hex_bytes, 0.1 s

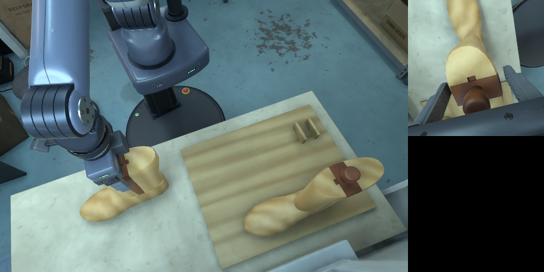R -211 502 178, 0 100 0, -35 0 94, 82. Base. Camera 708, -6 90 44, 100 7 0

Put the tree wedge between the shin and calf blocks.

8008007D980080080017D800800800
